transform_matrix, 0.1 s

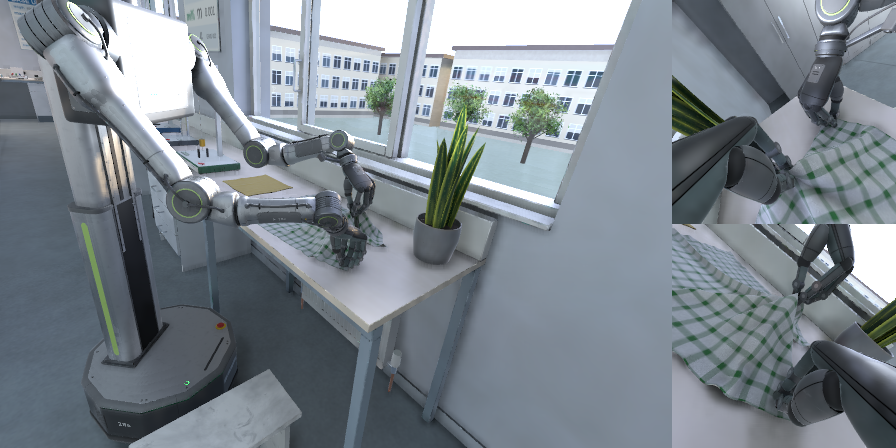R 730 -132 867, 3 4 -100, 51 86 5, 0, tips 17 53 146, 25 60 150, 7 58 148, -15 57 144, -33 60 130. L 749 43 967, 0 -1 -100, -70 71 -1, 0, tips 18 -48 148, 26 -61 150, 3 -56 149, -14 -57 145, -33 -60 130. Camera 738 -1000 1380, -4 91 -41, 99 8 9
right matrix: -0.858 0.512 0.030 0.730 0.513 0.857 0.041 -0.132 -0.005 0.051 -0.999 0.867; gripper: 0.000; thumb: 0.017 0.053 0.146; index: 0.025 0.060 0.150; middle: 0.007 0.058 0.148; ring: -0.015 0.057 0.144; little: -0.033 0.060 0.130
left matrix: -0.710 -0.704 0.005 0.749 -0.704 0.710 -0.006 0.043 0.001 -0.007 -1.000 0.967; gripper: 0.000; thumb: 0.018 -0.048 0.148; index: 0.026 -0.061 0.150; middle: 0.003 -0.056 0.149; ring: -0.014 -0.057 0.145; little: -0.033 -0.060 0.130

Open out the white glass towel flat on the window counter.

right matrix: -0.810 0.585 0.033 0.714 0.586 0.809 0.038 -0.146 -0.004 0.050 -0.999 0.864; thumb: 0.023 0.088 0.127; index: 0.023 0.037 0.139; middle: 0.006 0.049 0.143
left matrix: -0.709 -0.705 0.006 0.750 -0.705 0.709 -0.006 0.043 0.000 -0.008 -1.000 0.949; thumb: 0.023 -0.088 0.127; index: 0.023 -0.038 0.139; middle: 0.006 -0.046 0.143
